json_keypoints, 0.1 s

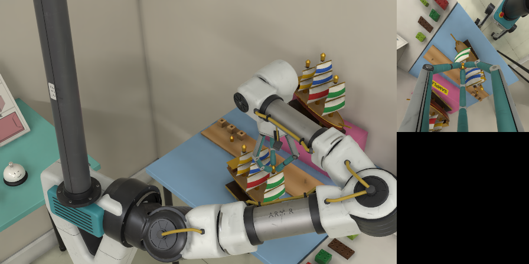R 444 -232 208, 10 2 -99, -2 100 2, 11, tips 0 -12 199, 10 5 199, -11 6 198. Base. Camera -501 -653 1230, 62 43 -66, 53 -84 -4
{"arm": {"points": [432.5, -234.3, 327.4, 444.7, -247.4, 207.8, 444.1, -216.7, 208.3], "thumb": [0.0, -11.7, 199.0], "index": [10.1, 5.3, 199.0], "middle": [-10.7, 5.8, 198.5]}, "base": [0.0, 0.0, 0.000]}

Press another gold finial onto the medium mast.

{"arm": {"points": [432.2, -234.4, 326.9, 444.5, -250.2, 207.2, 443.7, -214.1, 207.8], "thumb": [0.0, -14.0, 199.1], "index": [12.4, 6.5, 199.0], "middle": [-13.6, 7.3, 198.6]}}
